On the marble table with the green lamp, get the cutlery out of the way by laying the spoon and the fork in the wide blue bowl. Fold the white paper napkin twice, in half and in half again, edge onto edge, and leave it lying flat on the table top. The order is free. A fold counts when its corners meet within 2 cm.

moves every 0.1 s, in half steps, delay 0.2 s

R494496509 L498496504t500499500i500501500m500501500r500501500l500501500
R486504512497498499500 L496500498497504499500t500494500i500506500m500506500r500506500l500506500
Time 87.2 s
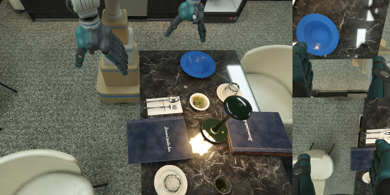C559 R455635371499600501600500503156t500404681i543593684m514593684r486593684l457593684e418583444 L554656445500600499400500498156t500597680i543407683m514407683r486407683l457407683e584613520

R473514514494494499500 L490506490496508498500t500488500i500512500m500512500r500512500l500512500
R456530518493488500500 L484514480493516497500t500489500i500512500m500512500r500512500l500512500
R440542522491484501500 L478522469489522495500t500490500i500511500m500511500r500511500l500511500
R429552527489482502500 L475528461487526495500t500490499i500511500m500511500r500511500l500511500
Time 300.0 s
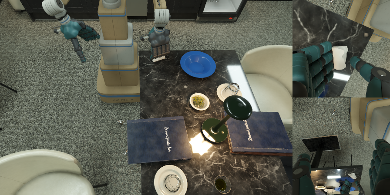C559 R413688451537593496512499599156t500404681i543593684m514593684r486593684l457593684e391630536 L518704459497600508462491592044t500536680i543466684m514466684r486466684l457466684e516629536

L483522529
L485524527
L488524518
L496524508
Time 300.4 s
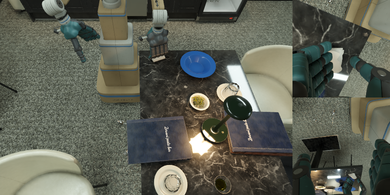C559 R413688451537593496512499599156t500404681i543593684m514593684r486593684l457593684e391630536 L516708463496600508462491592044t500536680i543466684m514466684r486466684l457466684e513629540

L498522504
L499520506
L500510510500504500500
L501502519500508500500
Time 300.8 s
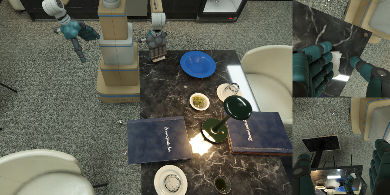C559 R413689451537593496512499599156t500404681i543593684m514593684r486593684l457593684e391630536 L515714465497600508462491592044t500536680i543466684m514466684r486466684l457466684e511630541

L502504528501512502500m500499500r500499500l500499500
L503502532501514502500
L504502534501516502500m500499500r500499500l500499500
L504502534503516501500
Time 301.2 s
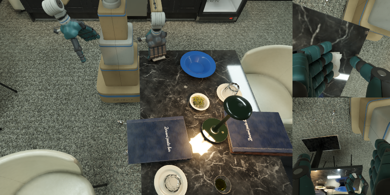C559 R413689451537593496512499599156t500404681i543593684m514593684r486593684l457593684e391630536 L516714468498600507469492595043t500536680i543467683m514467683r486467683l457467683e510629543

L504502534503514501500
L501502533501514502500
L501502533501516502500
L504502534504516502500
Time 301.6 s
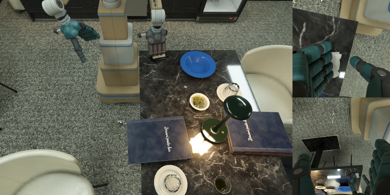C559 R413689451537593496512499599156t500404681i543593684m514593684r486593684l457593684e391630536 L517714474499600507480493598044t500536680i543466683m514466683r486466683l457466683e509629549

L504502534504514502500
L504502534503514501500
L502502530503512501500
L501502526503510501500
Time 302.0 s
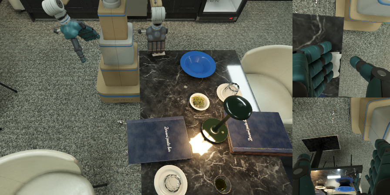C559 R413689451537593496512499599156t500404681i543593684m514593684r486593684l457593684e391630535 L517714480499600508491492599044t500536680i543466683m514466683r486466683l457466683e509628554

L501502516
hold
L500502507m500500501r500500501l500500501
hold
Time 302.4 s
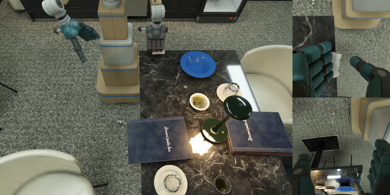C559 R413689451537593496512499599156t500404681i543593684m514593684r486593684l457593684e391630535 L518714483500600508497492600044t500536680i543466683m514466683r486466683l457466683e508627558

L500504507501500502500
L500508510488500501500
L500512514476500500500i500501500
L499514516468500500500
L499514513468500500500t500499500m500501500r500501500l500501500
